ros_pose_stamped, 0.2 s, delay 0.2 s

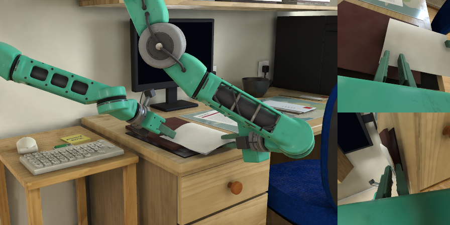R 166 -402 28, 68 68 -27, -19 -20 -96, 12. L 222 -244 24, 59 -59 -55, -70 -71 0, 22. Base. Camera -870 -393 360, 96 14 -23, 14 -99 0
right_pose: {position: {x: 0.1659, y: -0.4019, z: 0.0282}, orientation: {x: -0.738, y: 0.302, z: -0.231, w: 0.557}}
right_gripper: {position: 0.0120}
left_pose: {position: {x: 0.2219, y: -0.2441, z: 0.0238}, orientation: {x: 0.814, y: -0.333, z: 0.439, w: 0.182}}
left_gripper: {position: 0.0224}
base: {forward: 0.0000, left: 0.0000, turn_left: 0.000}

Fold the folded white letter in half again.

right_pose: {position: {x: 0.1681, y: -0.3988, z: 0.0273}, orientation: {x: -0.738, y: 0.302, z: -0.231, w: 0.557}}
right_gripper: {position: 0.0000}
left_pose: {position: {x: 0.2210, y: -0.2412, z: 0.0179}, orientation: {x: 0.817, y: -0.334, z: 0.434, w: 0.180}}
left_gripper: {position: 0.0225}
base: {forward: 0.0001, left: 0.0000, turn_left: 0.000}
